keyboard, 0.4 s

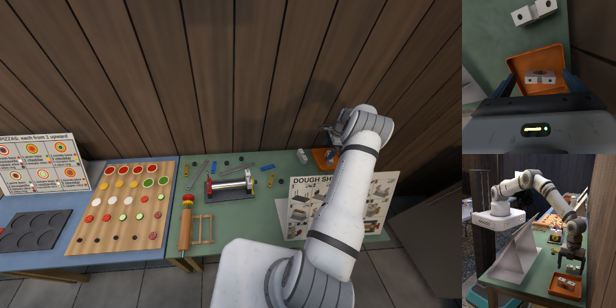R 527 718 642, 0 100 0, 10 0 99, 98. Base. Camera 810, 0 76 65, 100 0 0

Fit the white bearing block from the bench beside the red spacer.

> a87 f2 w9 q10
